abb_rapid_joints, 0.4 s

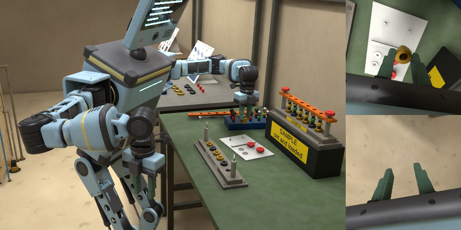R joints 112 79 -78 101 -88 101 -65, 436 -486 181, 0 1 -100, 100 -6 0, 38. L joints 108 63 -81 110 90 -96 12, 462 333 134, -1 1 -100, 57 82 0, 29. Torso joints 440. Base. Camera 913 -1187 731, -45 82 -36, 88 48 0
T_ROB_R: MoveAbsJ [112.4,79.2,-78.5,101.1,-87.6,100.7,-64.6], vmax, fine, tool0;
T_ROB_R: g_MoveTo 38.2;
T_ROB_L: MoveAbsJ [108.4,62.7,-81.5,109.8,89.6,-95.6,12.5], vmax, fine, tool0;
T_ROB_L: g_MoveTo 29.3;
Set_torso [439.6];
Set_base [0.0,0.0,0.0];

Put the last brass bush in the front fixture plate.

T_ROB_R: MoveAbsJ [112.1,79.2,-78.7,101.1,-87.7,100.4,-64.6], vmax, fine, tool0;
T_ROB_L: MoveAbsJ [108.2,48.3,-83.2,108.0,88.1,-94.4,21.4], vmax, fine, tool0;
T_ROB_L: g_MoveTo 1.3;
Set_torso [440.7];
Set_base [-0.2,0.1,0.0];
